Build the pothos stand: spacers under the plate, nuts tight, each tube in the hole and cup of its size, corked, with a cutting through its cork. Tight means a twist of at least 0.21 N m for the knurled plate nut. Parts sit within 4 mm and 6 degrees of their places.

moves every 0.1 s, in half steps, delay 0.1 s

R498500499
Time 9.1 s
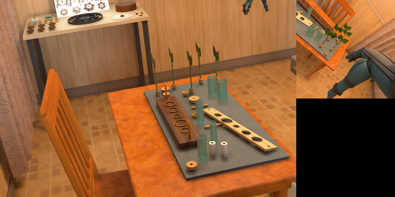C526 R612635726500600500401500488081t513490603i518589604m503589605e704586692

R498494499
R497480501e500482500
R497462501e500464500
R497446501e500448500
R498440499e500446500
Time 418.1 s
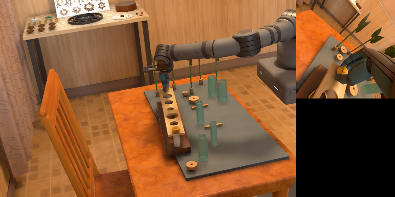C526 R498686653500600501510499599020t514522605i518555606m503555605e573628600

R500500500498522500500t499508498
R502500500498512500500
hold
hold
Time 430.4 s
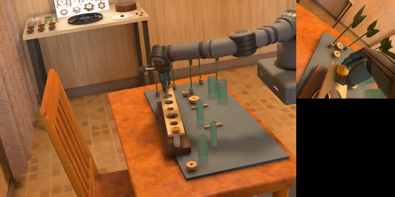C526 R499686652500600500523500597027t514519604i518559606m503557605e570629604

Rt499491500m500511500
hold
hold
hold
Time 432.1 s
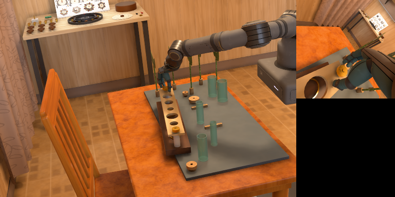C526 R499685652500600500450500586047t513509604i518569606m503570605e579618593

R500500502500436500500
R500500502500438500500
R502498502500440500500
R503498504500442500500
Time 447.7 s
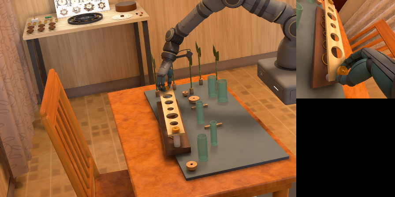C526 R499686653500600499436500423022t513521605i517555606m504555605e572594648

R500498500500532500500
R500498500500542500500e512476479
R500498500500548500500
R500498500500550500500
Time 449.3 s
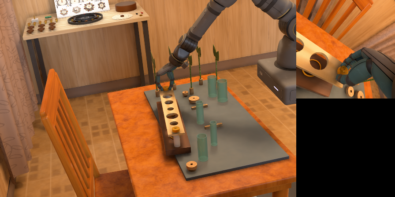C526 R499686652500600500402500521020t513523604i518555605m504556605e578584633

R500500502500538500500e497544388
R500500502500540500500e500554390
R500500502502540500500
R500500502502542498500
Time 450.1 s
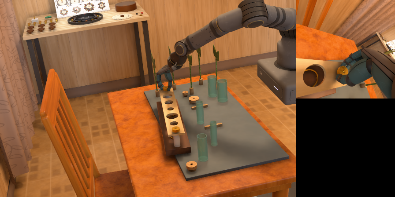C526 R499686652500600500424500565020t513523604i518555605m504556605e579603600

R502498502500552500500t500506499i499495499m500496499
R502500502500554500500
R500500500502554500500t500505499i499496499
R500500500500554500500t500506499i500495499
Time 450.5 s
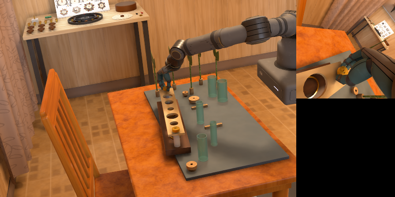C526 R499686652500600500447500585020t513522604i518555605m503556605e579616593

R500500500500552500500t500507498
R502500500500552500500e483542516
R502500500500552500500t500505499
R502500502500554500500t501506498
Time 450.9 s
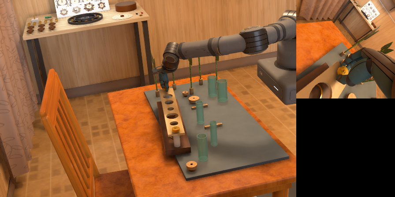C526 R498686652500600500476500597020t512523604i518555605m503556605e577624594

R502500502500552500500t501507498i499494498
R502500502500548500500i499493498m500495498
R502500502498542500500
R502498500498532500500
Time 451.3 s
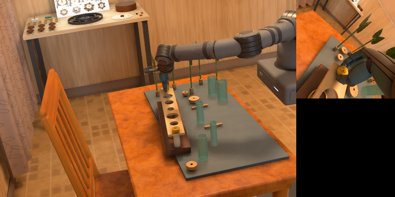C526 R499686653500600501507499600020t513523604i518555605m503556605e573629600

R500498500498522500500t499508498
hold
hold
hold
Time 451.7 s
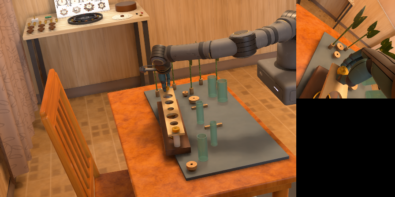C526 R499686653500600501523499597020t513523604i518554605m503556605e570629604

Rt500506499i499495499m501497499
Rt500502500i500498500m500499500
Rt500499500i500501500m500501500
Rt500499500i500501500
Rt500498500i500502500m500502500
Rt500498500i500502500m500502500
Rt500494500i500507500m500506500
Rt500489500i500513499m500511500
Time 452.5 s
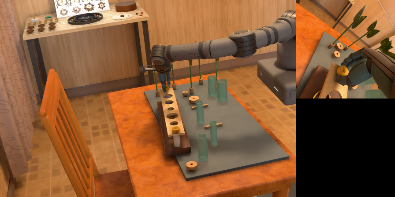C526 R499686653500600500523500597026t513520604i518558606m503559605e570629604

hold
Ri499506500
hold
hold
hold
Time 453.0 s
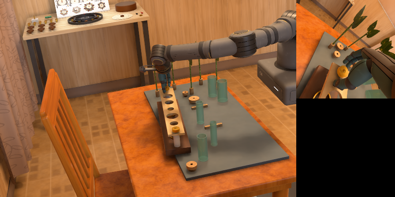C526 R499686653500600500523500597047t513509604i517570606m503569605e570629604

R500498500500496500500
R502498500500488500500
R502498500500474500500
R502498502500462500500
R500496502500450500500e530488457
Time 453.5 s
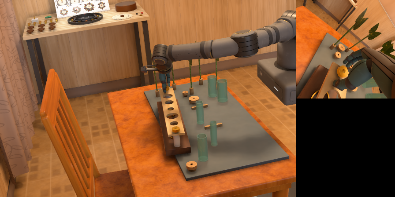C526 R499686652500600500513500599047t513509604i517570606m503569605e571629602

R500498502500440500500e532484457
R500496502500434500500
R502498500500432500500
R502498500502432500500
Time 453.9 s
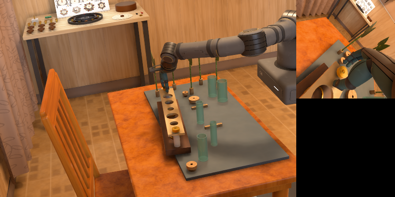C526 R499685653500600500478500598047t513509604i517570606m503569605e576626595

R500500500502432500500
R500500502500434500500
R500498502500434500500e503416526
R500498502500436500500e497406546
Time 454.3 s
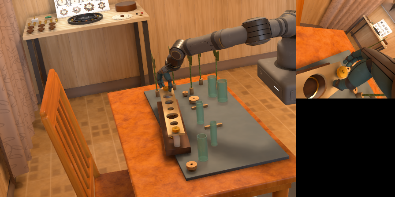C526 R499685652500600500441500581047t513509604i517570606m503569605e579615593

R502500502500438500500e494398569
R502500502500440500500e490396592
R502500502500442500500e490402612
R500498502500446500500
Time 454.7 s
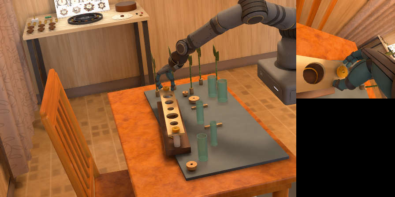C526 R499686652500600500416500554047t513509604i517570606m503569605e579598603

R500496502500446500500
R498496502500446500500
R498494502500442500500e502472600
R498496500500438500500e497492564
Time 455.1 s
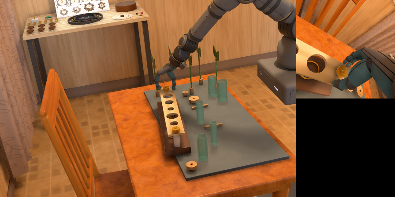C526 R499685653500600500403500525047t513509604i517570606m503569605e578585625

R500498498498434500500i500499500
R500500498498432500500
R502500500498432500500t500502501i500498500m500498500
R502502502500432498500t500504500
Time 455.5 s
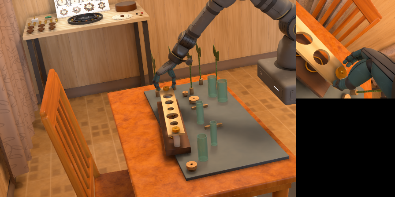C526 R499685652499600500401499486047t513509604i517569606m503569605e577584635

R502502502500432500500t500508499i500497499m500497499
R500502502500432500500t500501500i500499500m500499500
R500502500500434500500t500504500i500496500m500497500
R500504500500440498500t500499500i500498500m500498500
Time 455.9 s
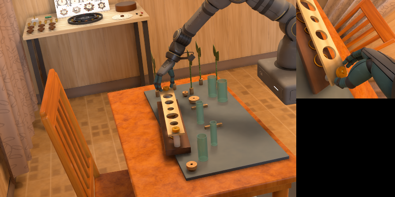C526 R499685653499600500415500448040t513514604i517566605m503567605e575588640

R500504500500448498500t500503500m500499500
R500502500498462500500t500499500m500499500
R500500502498474500500
Rt500499500
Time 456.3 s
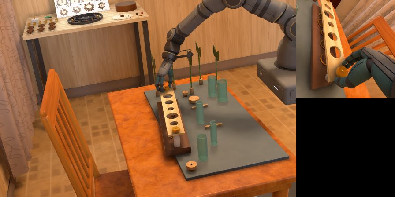C526 R499686653500600500434500425037t513515604i517564605m503565605e571594644

R500500500500494500500
hold
hold
Rt500502500i500498500m500497500
Rt500505500i500495500m500495500
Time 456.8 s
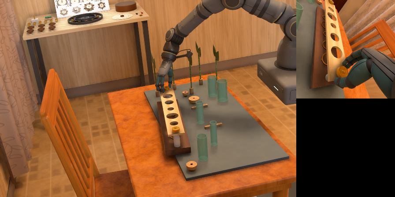C526 R499686652500600500437500422037t513515604i517564605m503564605e571595645

Rm500495500
Rt500504500i500495500m500495500
Rt500504500i500495500m500495500
Rt500504500i500495500m500495500
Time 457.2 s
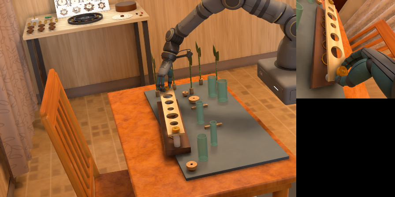C526 R499686652500600500437500423027t513519604i517558605m503558605e571595645

Rt500499500i501495500m500495500
Ri501500500m500495500
Rt500505499i500498499m500499499
Rt501510498i499496499
Rt501510498
Ri500496499m500498499
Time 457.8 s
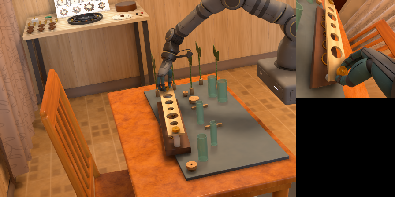C526 R499686653500600500437500423022t513521604i517555605m503555605e571595645

Ri500495499
Rm500497499
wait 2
R500498500500504500500t501509498
R500498500500512500500i500495498
R500498500500522500500
R500498500500532500500t501510498
R500498498500540500500e512478479
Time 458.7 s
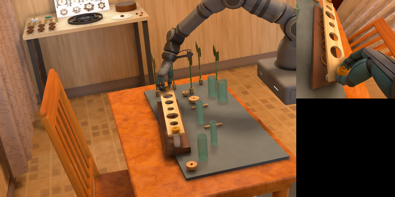C526 R499686653500600500432500426021t512521604i518555605m503554605e571594644

R500500498500544500500i499494499e513478475
R500500498500546500500
R500500498500548500500t502511497m500497499
R500500498500548500500t503511498i500494498
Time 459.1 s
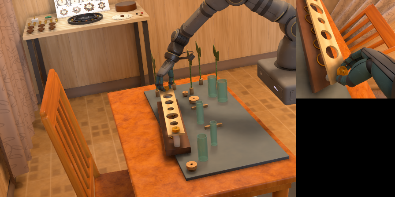C526 R499686652500600500416500445021t512521604i518554605m503554605e573590641

R500500500500548500500
R500500500500546500500
R500500498500546500500
R500500498500544500500
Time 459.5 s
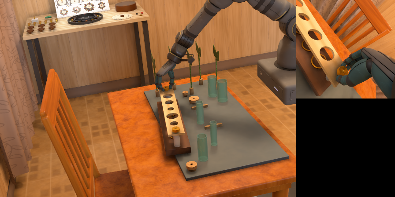C526 R499686652500600499404499471021t512521604i518554605m503554605e576587638

R500500498500542500500
R500500498500532500500
R500500498500522500500
R500500498500512500500
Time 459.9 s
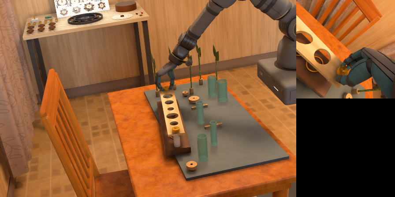C526 R499686652499600500400499496021t512521604i518555605m503555605e577585635

hold
hold
hold
R500500498500504500500
R500500498500510500500
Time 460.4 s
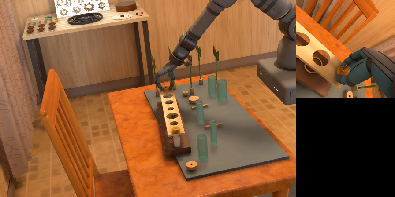C526 R499686652499600500400499501021t512522604i518555605m503555605e578584634

R500500498500520500500
R500500500500530500500
R500500500500536500500t504510498i499493498
R500502500500538498500e499506455
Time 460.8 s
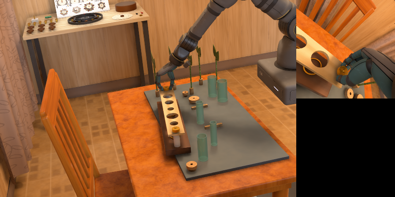C526 R499686652499600500401499512021t512522604i518555605m503555605e578584633

R500502500500536498500e496516431
R500502498500536498500e496528409
R500502500500534500500e498540402
R500500500502536500500e502550400
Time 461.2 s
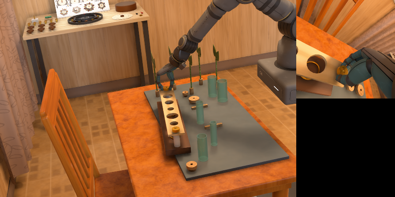C526 R499686653500600499406500533020t513522604i518555605m503555605e578586624

R498500500502536500500e504560401
R498500500502538500500e505568407
R498500500502540500500
R498500498502542500500
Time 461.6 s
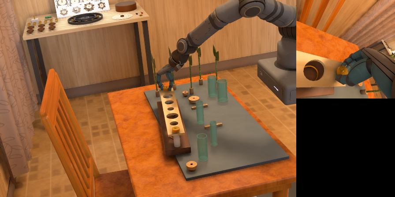C526 R499686653500600499415500553020t513522604i517555605m503555605e578595607

R498498498502542500500
R498498498500540502500
R498498498500532502500
R500500500500522500500
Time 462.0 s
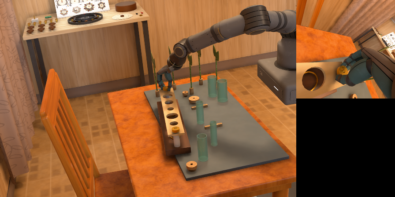C526 R499686653500600500430500572021t513522604i517556605m503555605e579608596

R500500500502512500500
hold
R500500500500502500500
R500500500
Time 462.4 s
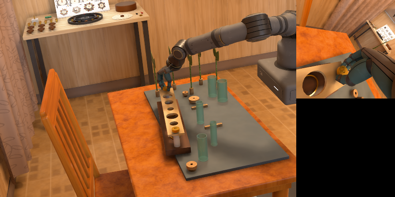C526 R499686652499600500438499579021t513522604i517556605m503555605e580613594

hold
hold
R500500500500504500500
R500500500500510500500t501509498i500492498m501496499
R498500500500522500500
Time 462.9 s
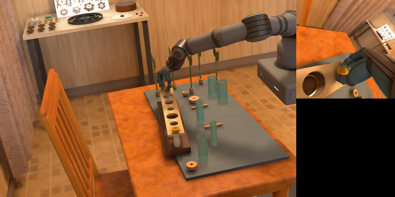C526 R499686652499600500439500579021t513522604i517556605m503555605e580613594

R498500500500532498500
R498500500500540500500
R500502500500544500500
R500502500500546500500t504510498
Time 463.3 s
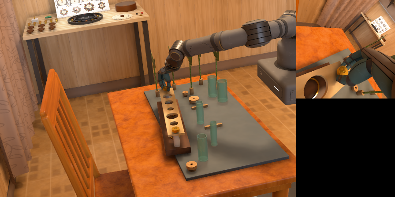C526 R499686652500600500452500588021t511522604i518555605m504555605e579618593

R500500500500548500500
R500500500500548500500
R500500500500548500500e478532523
R502500502500548498500e477528527
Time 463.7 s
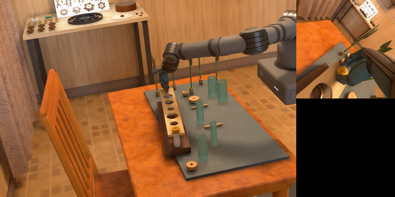C526 R499686652499600500478499598020t513523604i518555605m504556606e577624594

R502500502500548498500
R502498502500546498500t501507498m500493498
R502498502500542500500
R502498500500532500500
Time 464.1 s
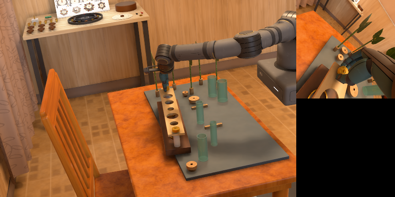C526 R498686653500600501507499600019t514524604i518554605m504556606e573629600

R502500500500522500500
R502500500498512500500
hold
hold
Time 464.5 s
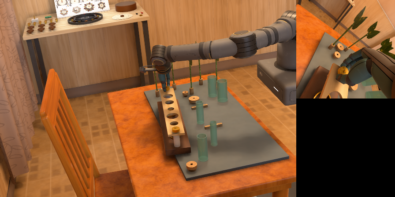C526 R499686653500600501522499598019t513523604i518554605m504556606e570630604

Rt501506499i499496499m500495498
Rt500502500i500499500m500498500
Rt500499500i500501500m500501500
Rt500499500i500501500m500501500
Rt500498500i500502500m500502500
Rt500497500i500502500m500502500
Rt500494500i500506500m500506500
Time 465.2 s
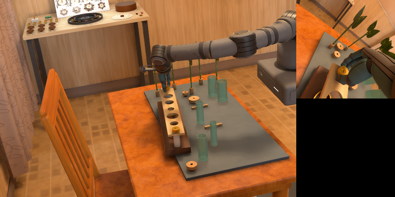C526 R499686653500600501523499597024t513521604i519557605m504559606e570629604

Rt500489500i499513500m500512499
Rt500490500i499512500m500514499
Ri499507500m500507499
Ri500502500m500501500
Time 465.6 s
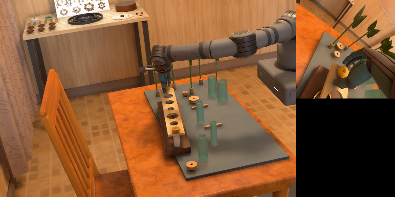C526 R499686652500600500523500597046t513511605i518569605m504571605e570629604

Rm500498500
hold
R500498500500496500500
R500498500500488500500
R500498500500474500500
R502498502500462500500
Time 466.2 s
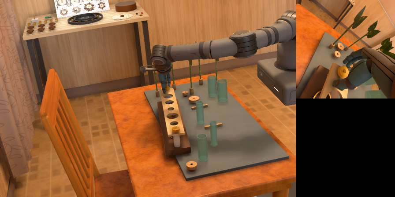C526 R499686652500600500520500598048t513509604i518569605m504570605e571629603

R502496502500448500500
R502496502500440500500e535482454
R502496500500434500500
R500498500502434500500
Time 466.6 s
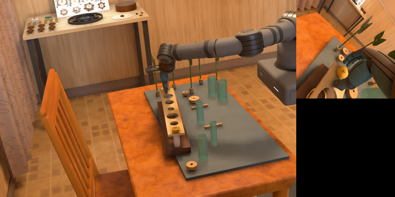C526 R499686652500600500493500600048t513509604i518569605m504570605e575626597

R500500500502432500500
R500500502500432500500
R502500502500432500500
R503498504500434500500
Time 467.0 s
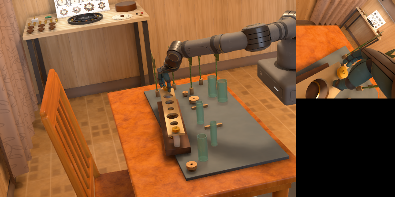C526 R499685652500600500454500589048t513509604i518569605m504570605e579619593

R502500502500436500500e497406546
R500500502500438500500e491400567
R500500502500440500500e490400590
R500498502500444500500
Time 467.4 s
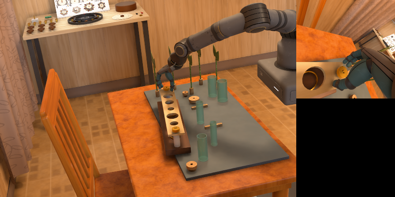C526 R499686652500600500424500565048t513509604i518569605m504570605e579603599

R500498502500446500500
R500496502500446500500
R498496502500444500500
R498496502500442500500e500474590
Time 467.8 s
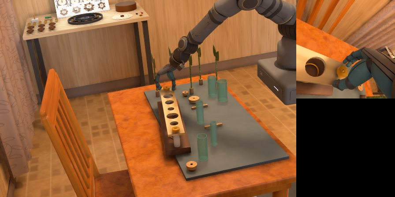C526 R499686653500600500407500537048t513509604i518569605m504570605e578588619

R498498500500438500500e497494556
R500498498500436500500t500501500
R500500500500434500500i500499500m500499500
R500500500498432500500t500502500i500498500m500498500
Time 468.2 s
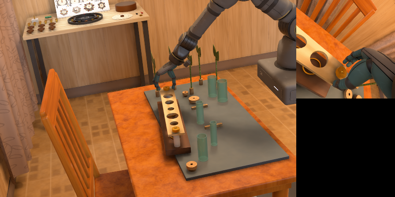C526 R499685653500600500400500502048t513509604i518569605m504570605e578585632

R500502500498432498500t500504500m500499500
R500502500498432498500t500502500i500498500m500498500
R502504500500432500500t500502500m500499500
R502504500500434500500t500506500i500495500m500497500
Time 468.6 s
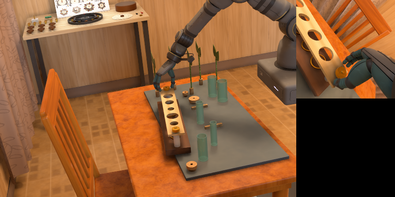C526 R499685653500600500407500462043t513512604i518568605m504568605e575588638

R500502502500440500500t500499500i500499500m500499500
R500502502500448500500t500504500i500497500m500498500
R500502502500460500500t500499500i500499500m500498500
R500502500500474500500t500501500
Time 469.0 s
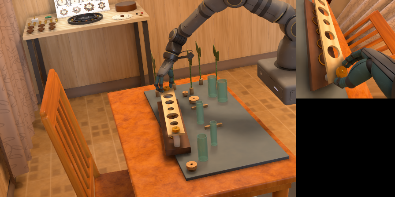C526 R499686653500600500428500431039t513514605i518565606m504566605e572593642

R502502500500486498500t500499500
hold
hold
hold
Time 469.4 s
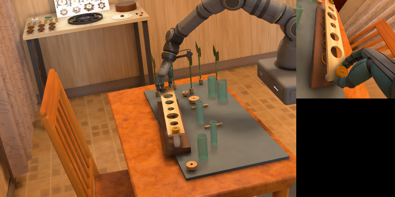C526 R499686653500600500437500422037t513514605i518564605m504565605e570595644

Rt500503500i500497500m500497500
Rt500505500i500495500m500495500
Rt500505500i500494500m500495500
Rt500505500i500494500m500495500
Rt500502500i500494500m500495500
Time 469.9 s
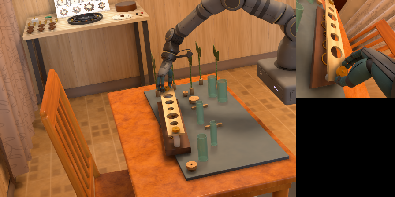C526 R499686652500600500437500422030t513518605i518562606m504560605e570595644

Rt500499500i500493500m500495500
Ri500493500m500495500
Ri500492499m500495500
Ri500491499m500495500
